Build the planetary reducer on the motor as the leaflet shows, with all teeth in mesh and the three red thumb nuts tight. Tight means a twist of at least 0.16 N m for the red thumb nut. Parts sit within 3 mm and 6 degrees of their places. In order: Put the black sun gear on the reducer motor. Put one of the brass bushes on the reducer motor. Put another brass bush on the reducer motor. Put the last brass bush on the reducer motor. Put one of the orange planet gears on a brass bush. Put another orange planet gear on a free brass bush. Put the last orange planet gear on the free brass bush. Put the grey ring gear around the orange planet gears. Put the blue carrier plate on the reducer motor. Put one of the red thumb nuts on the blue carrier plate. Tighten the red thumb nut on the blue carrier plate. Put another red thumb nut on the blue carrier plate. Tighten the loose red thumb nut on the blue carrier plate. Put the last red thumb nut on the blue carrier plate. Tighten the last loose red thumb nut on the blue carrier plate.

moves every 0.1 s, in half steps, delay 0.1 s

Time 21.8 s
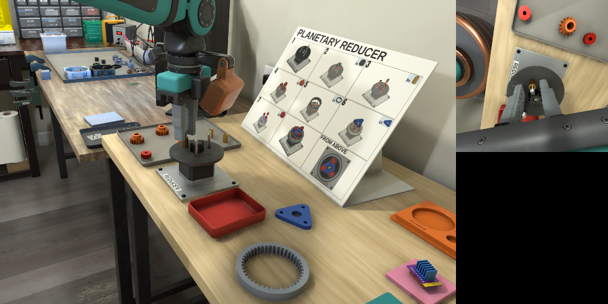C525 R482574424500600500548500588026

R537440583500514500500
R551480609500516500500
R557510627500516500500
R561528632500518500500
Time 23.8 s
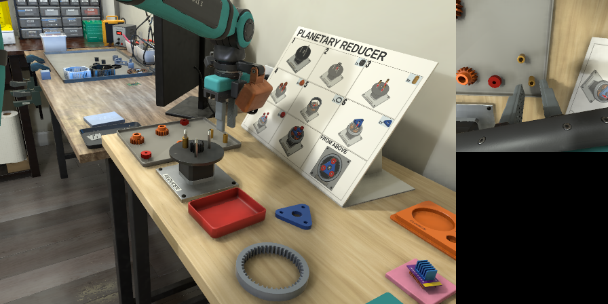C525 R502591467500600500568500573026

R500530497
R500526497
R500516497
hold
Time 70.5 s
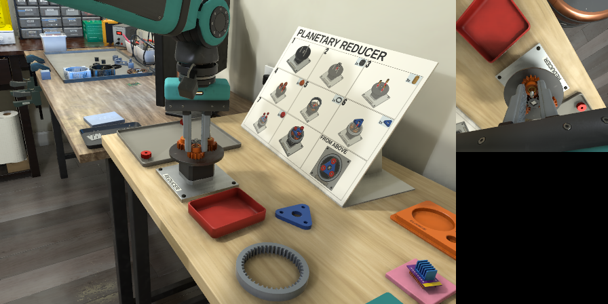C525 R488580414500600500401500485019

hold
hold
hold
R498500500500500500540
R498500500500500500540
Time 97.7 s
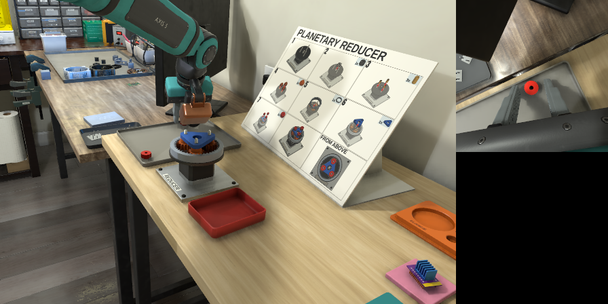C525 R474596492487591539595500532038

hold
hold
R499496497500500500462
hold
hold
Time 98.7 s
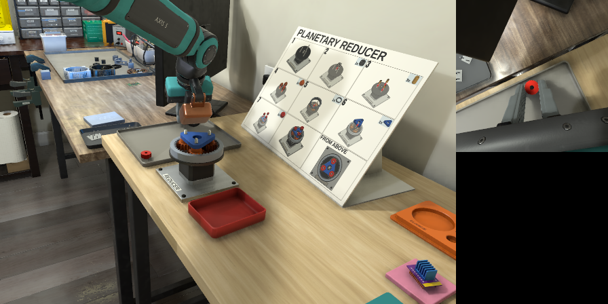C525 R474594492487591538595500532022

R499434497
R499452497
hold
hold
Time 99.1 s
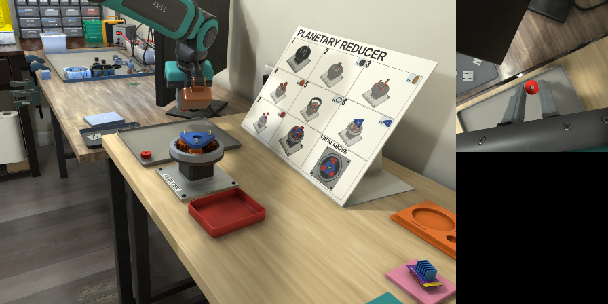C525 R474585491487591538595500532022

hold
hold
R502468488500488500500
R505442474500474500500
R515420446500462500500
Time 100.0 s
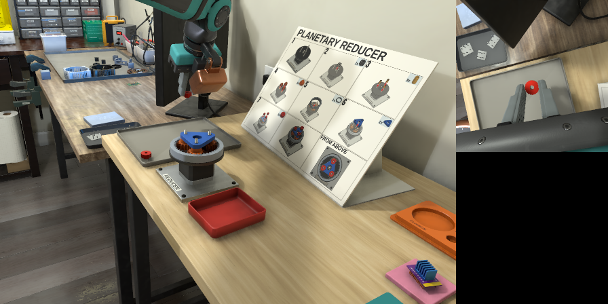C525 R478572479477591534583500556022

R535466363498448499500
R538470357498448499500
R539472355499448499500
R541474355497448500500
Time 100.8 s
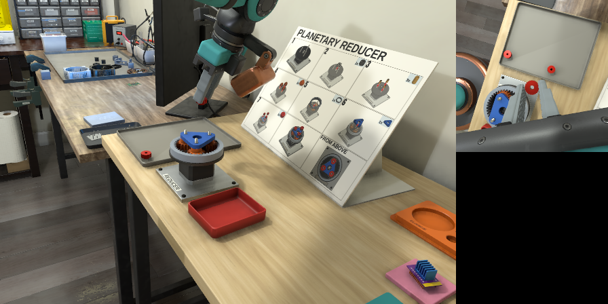C525 R490563437464592517541500591022

R523530419497458499500
R513544451498470501500
R506546476
R502532489
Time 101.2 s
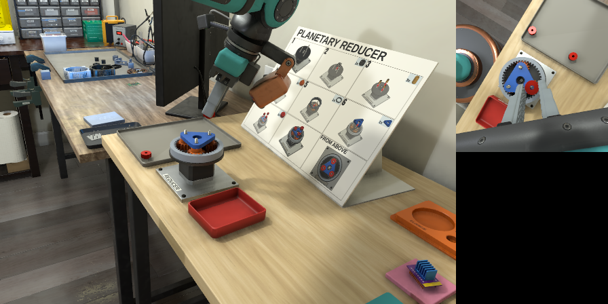C525 R494567425461592508521501598022

hold
hold
hold
hold
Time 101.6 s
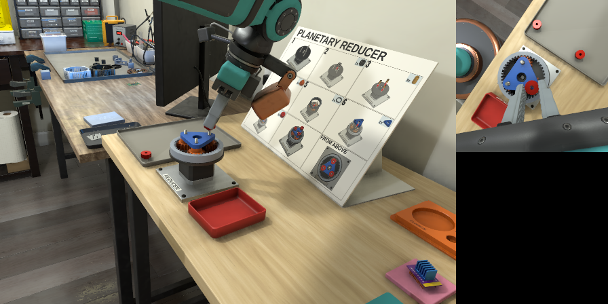C525 R494570424461592507519501598022

R498504500
R498508500
R498510500
R498508498
R498506498
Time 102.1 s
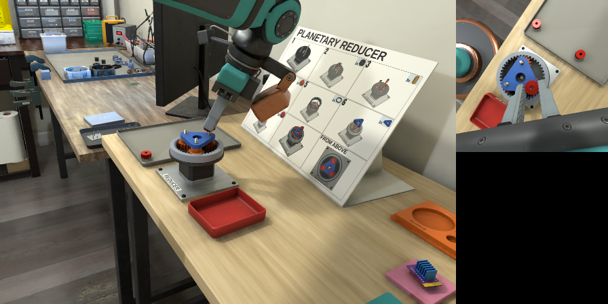C525 R494572424461592507519501598022

R498504498
hold
hold
R498502498500500498514
R498502498500500498511
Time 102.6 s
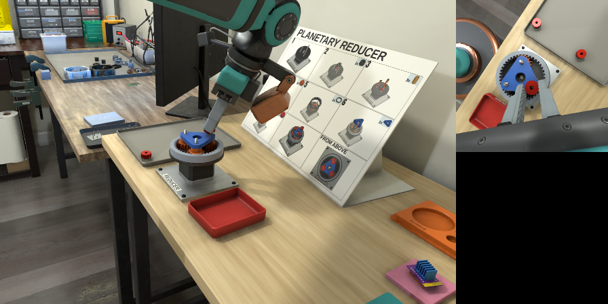C525 R494572424461592507519501598025

hold
hold
R500498498500500492500
R500500498498500478500
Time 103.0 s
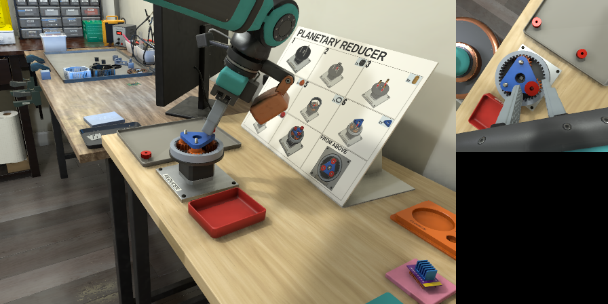C525 R494573424462592507519501598033

R500502498495500464500
R497502496491500455500
R500502498490500451500
R500502498490500451500
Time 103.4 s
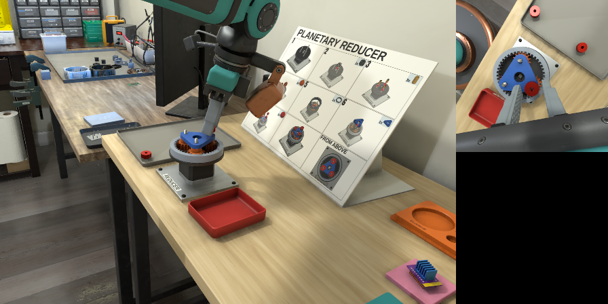C525 R494574424481598503520501598033

R502500498496476458500
R500500498500432471500
R500498498503390485500
R500498498501362494500
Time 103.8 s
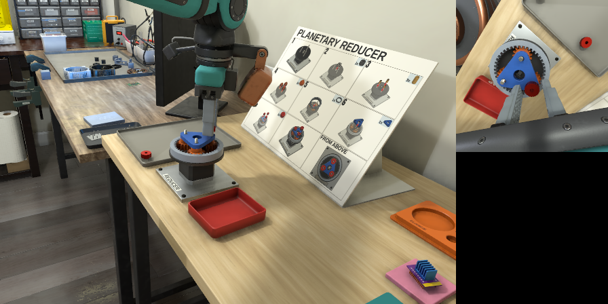C525 R494574424499600500494500600033

R500498498502352498500
R499498498500348500500
R499498497500348500500
R500498497500348500500
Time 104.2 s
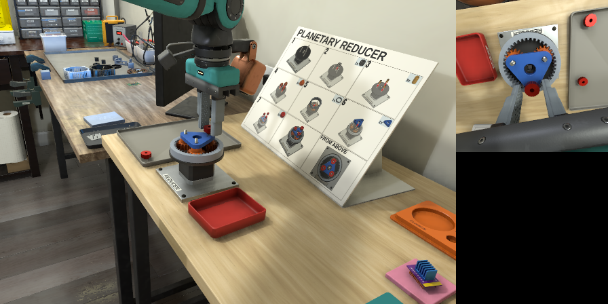C525 R494574424500600500424500565033

R500498497500348500500
R499498498501348502500
R499498498501348502500
R498498498500348502500
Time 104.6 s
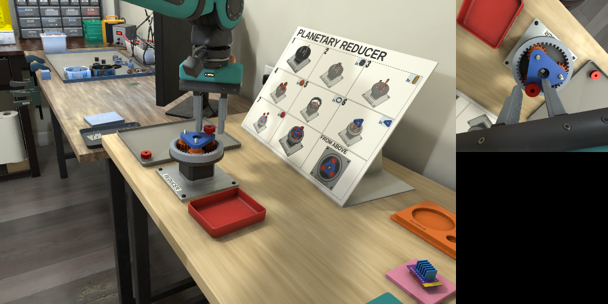C525 R494574424500600500401500490033

R498496498500348500500
R499496497500348500500
R499496497500348500500
R500498497500348500500
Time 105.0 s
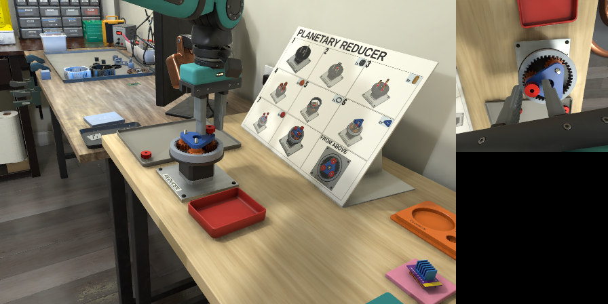C525 R494574424500600500439500421033

R500498500500348500500
R499498498500346500500
R500496498500346500500
R498498498500346500500
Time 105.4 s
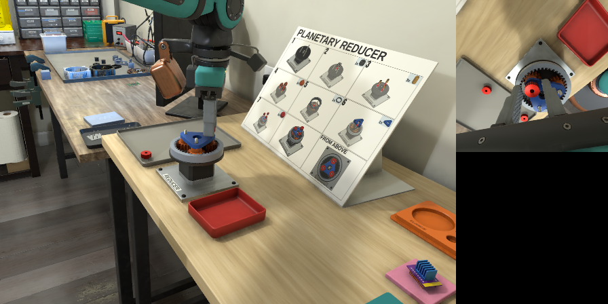C525 R494574424500600500517500401033

R498498498500372500500
R498498499500416500500
hold
hold
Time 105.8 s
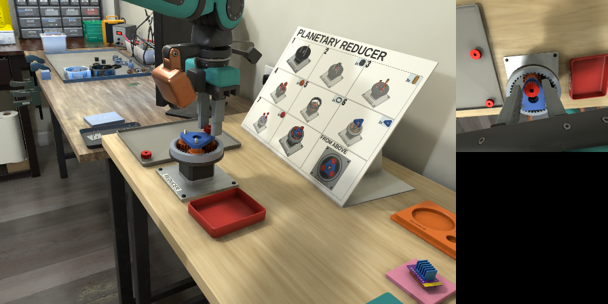C525 R494574424500600500566500425033

hold
hold
hold
R500498497500500500468
hold
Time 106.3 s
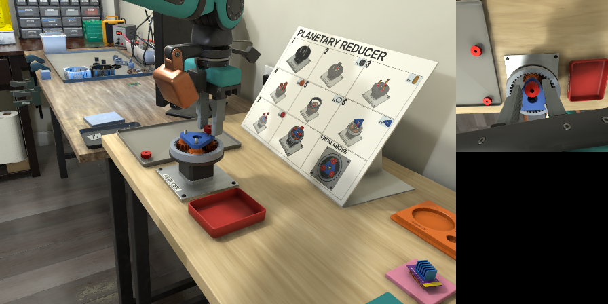C525 R494574424500600500567500426026

hold
hold
R500498497500524500500
R500498497500570500500
R500498497500614500500
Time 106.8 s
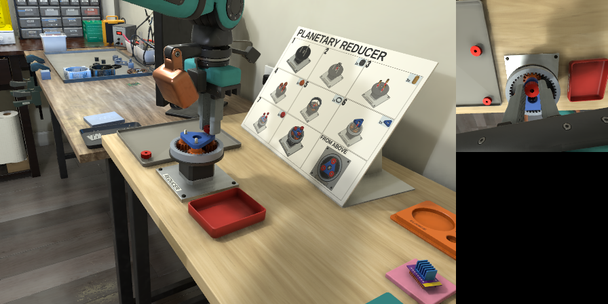C525 R494574424500600500564500423022

R500498497500642500500
R499498497500652500500
R499498498500656500500
R498498498500656500500
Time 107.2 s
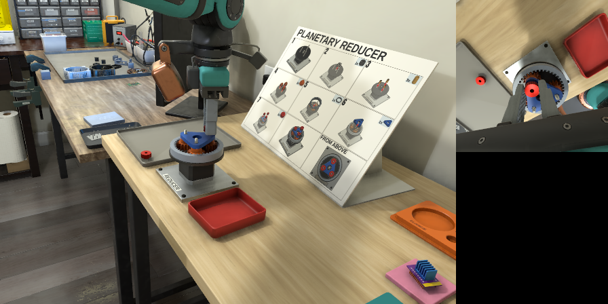C525 R494574424500600500497500400022

R498498498500656500500
R499498498500656500500
R499498498500656500500
R499498499500656500500
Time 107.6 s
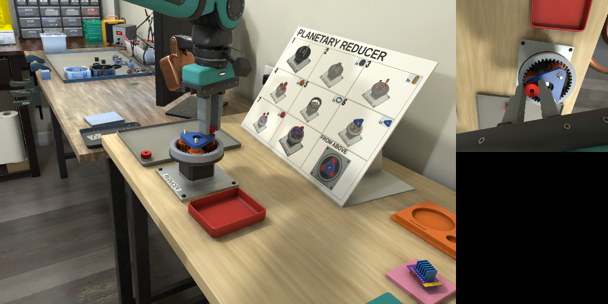C525 R494574424499600500424499435022

R498498499501656498500
R498498499501658498500
R498498498500658498500
R498498498500658500500
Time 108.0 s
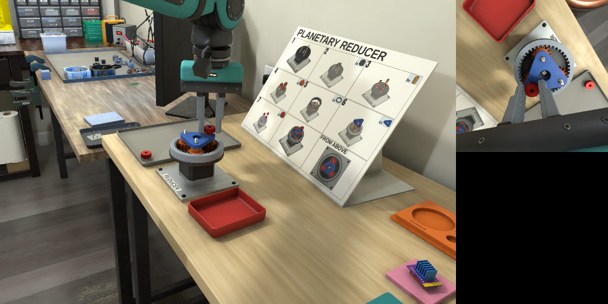C525 R494574424500600500401500513022

R500498498500656500500
R499498498500656500500
R500498500499656498500
R501500498498656499500
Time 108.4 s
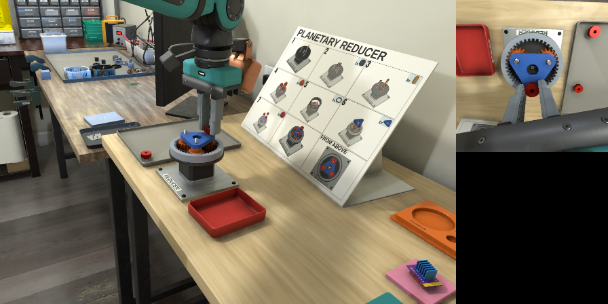C525 R494574424500600500443499582022

R501498498500656500500
R501498498500656500500
R500500498500656500500
R500500498500658500500
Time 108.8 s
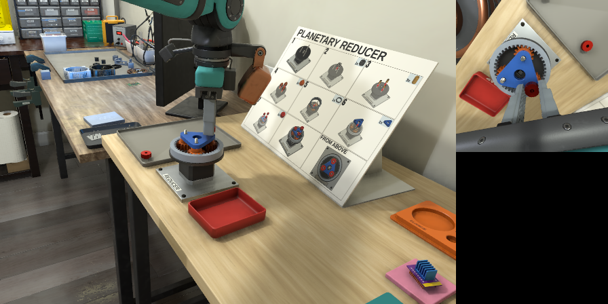C525 R494574424500600500523500597022

R499500498500658500500
R499500498500658500500
R500500497500656500500
R499500497500656500500
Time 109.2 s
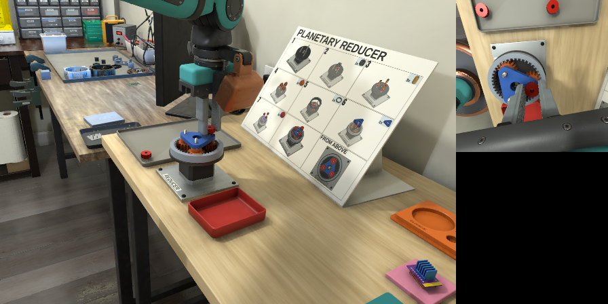C525 R494574424500600500588500548022

R499500497500656500500
R498500498500632500500
R498500498500588500500
hold
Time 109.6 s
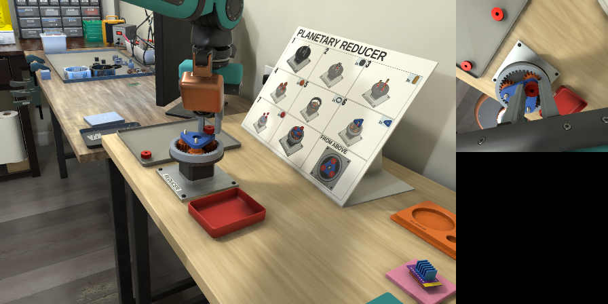C525 R494574424500600500596500471022

hold
hold
hold
hold
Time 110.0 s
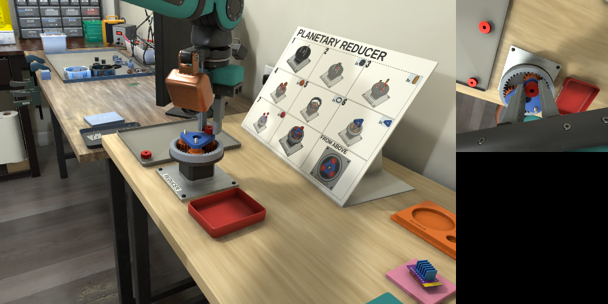C525 R494574424500600500592500460022

R498500496500498500514
R498500496500498500509
hold
R499498498
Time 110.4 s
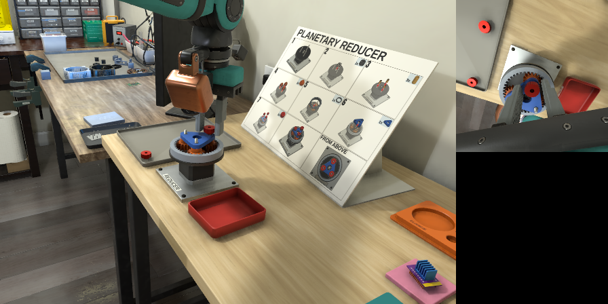C525 R494575424500600500592500460031

R499498498500476500500
R499498498500436500500
R499496498500394500500
R499496498500368500500
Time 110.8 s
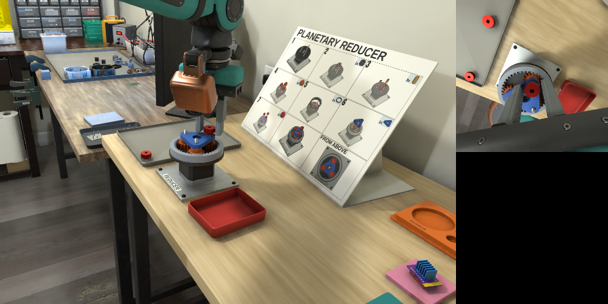C525 R494575424500600500599500484031

R500496498500358500500
R498498498500354500500
R498498498500354500500
R499498497501354498500
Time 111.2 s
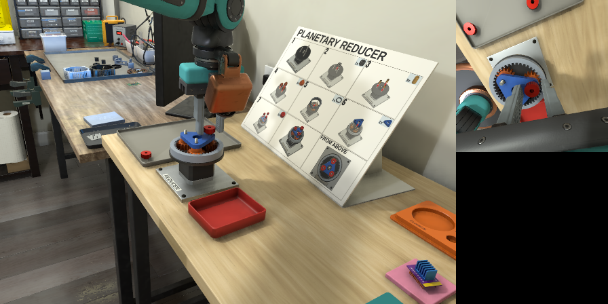C525 R494575424500600500582501557031

R499498497501354498500
R500496497501354499500
R499496498500354500500
R499496498500354500500
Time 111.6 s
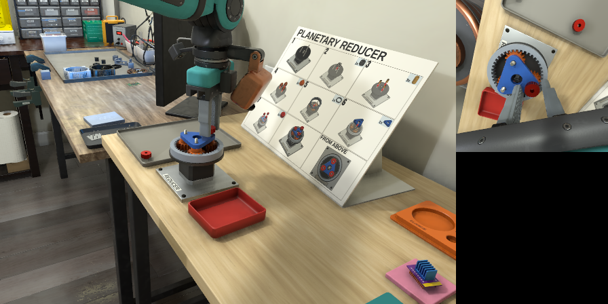C525 R494575424500600500518500598031

R498496498500354500500
R498496498500354500500
R498496498502354500500
R499496497502354501500
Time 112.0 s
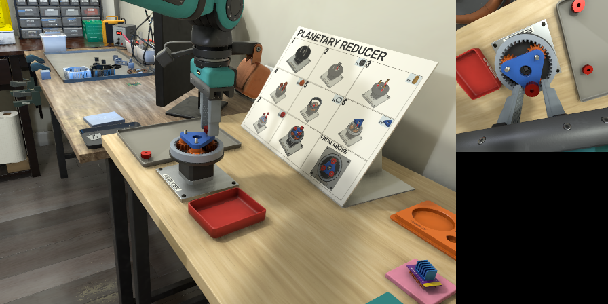C525 R494574424500600500444500583031

R499498497502354501500
R500498497500354500500
R499498498500354500500
R499498498500354500500
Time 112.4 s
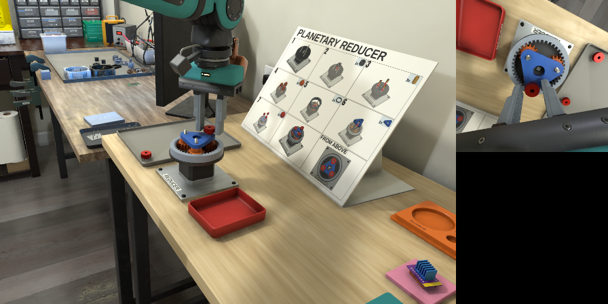C525 R494574424500600500402500519031

R498496498500354500500
R498496498500354500500
R498496498500354500500
R499498497500354500500
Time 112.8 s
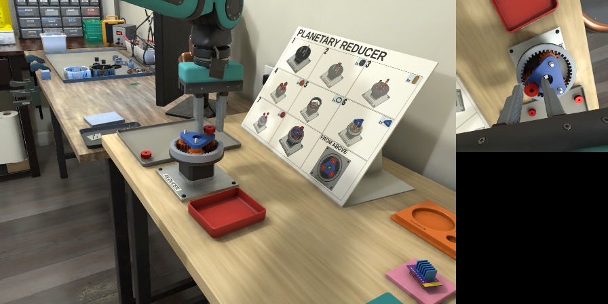C525 R494574424500600500417500444031

R499498497500354500500
R500498497500354500500
R499496498500354500500
R499496498500354500500
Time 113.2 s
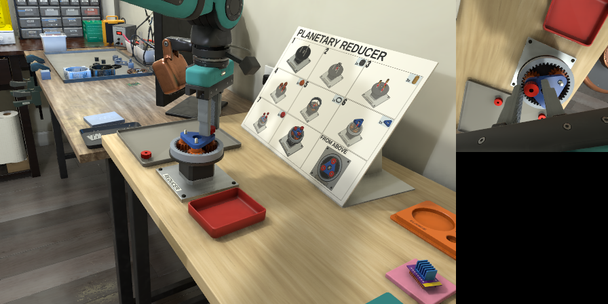C525 R494574424500600500480500402031

R500496498500354500500
R500496498500354500500
R500496498498376500500
R500498500498418499500
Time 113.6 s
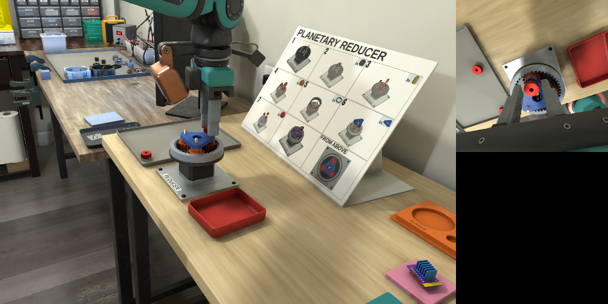C525 R494574424500600500554500416031

R498498499
R498498499500486500500
hold
hold
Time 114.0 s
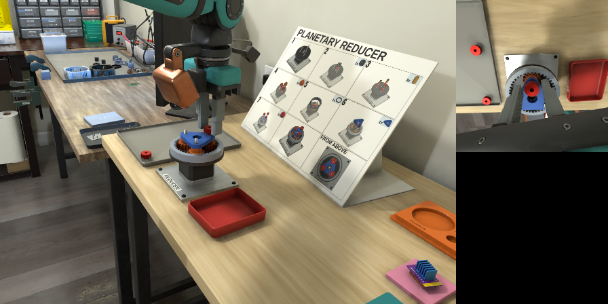C525 R494574424500600500568500427031

hold
R499498499500500500470
hold
R500498497
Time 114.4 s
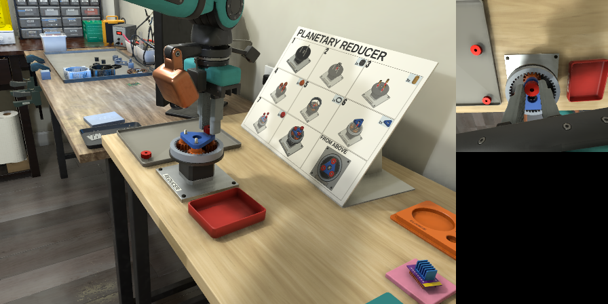C525 R494574424500600500568500427022

hold
R500498497500526500500
R500498497500570500500
R500498497500614500500
R500498497500642500500
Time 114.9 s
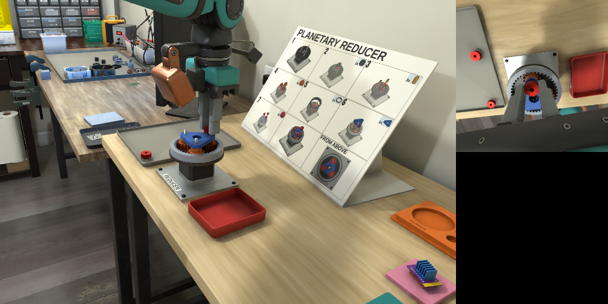C525 R494574424500600500547500412022

R499498497500652500500
R499498498500656500500
R500498498500656500500
R500498498500656500500
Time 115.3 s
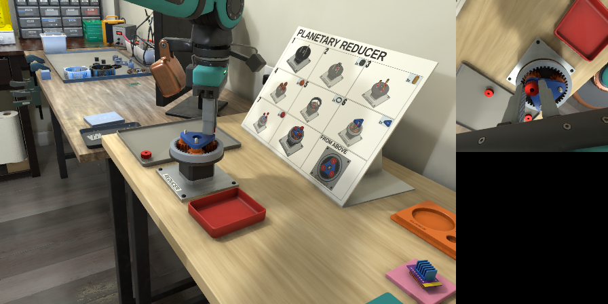C525 R494574424500600500467500405022

R499498498500656500500
R499498498500656500500
R500500497500656500500
R500500497500658500500
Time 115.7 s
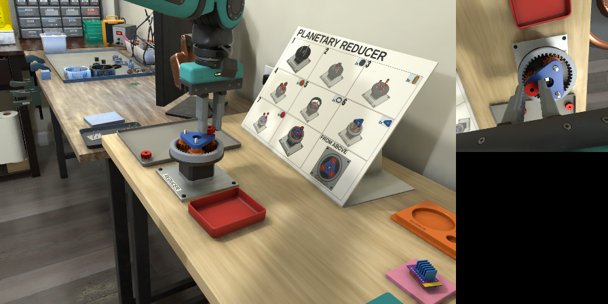C525 R494574424499600500408499461022

R499500497500658500500
R498500498500658500500
R498500498500656500500
R498500499500656500500
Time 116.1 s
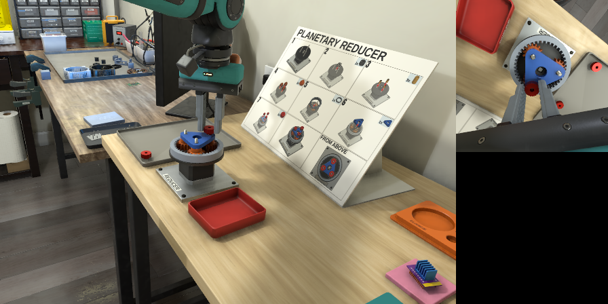C525 R494574424500600501409499542022

R499500498500656500500
R499500498500656500500
R498500499500656500500
R499500497500656500500
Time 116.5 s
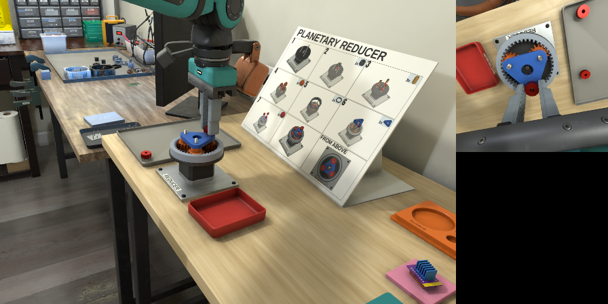C525 R494574424500600501471500596022

R499500498500656500500
R498500498500656500500
R500500498500658500500
R499500498500658500500
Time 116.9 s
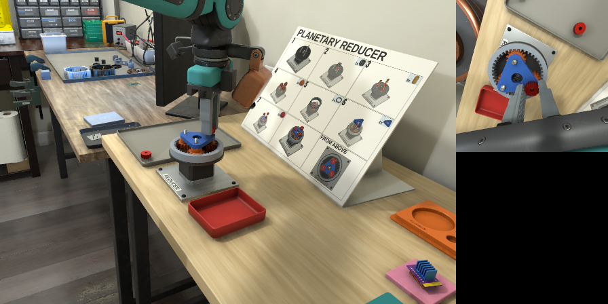C525 R494574424501600500551499586022

R499500498500658500500
R499500499500656500500
R500500497500656500500
R499500497500656500500
